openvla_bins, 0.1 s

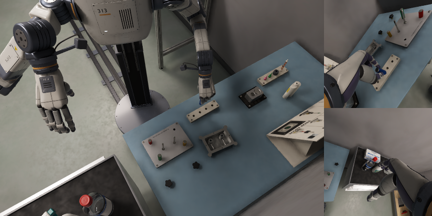R -266 7 695, 4 47 88, 15 87 -47, 96, tips 15 -12 123, 21 106 124, 4 106 125, -13 107 122, -28 104 102. L 201 -42 1211, 5 48 88, -10 -87 48, 4, tips 15 -34 124, 15 -61 125, 7 -45 63, -10 -42 56, -22 -42 51. Base. Camera 1156, -4 -47 -88

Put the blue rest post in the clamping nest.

128 128 128 128 128 128 255 128 128 128 128 128 128 128 128 128 128 128 128 128 128 128 119 135 125 128 128 128 0 128 128 128 128 128 128 128 128 128 128 128 128 128 128 128 128 128 128
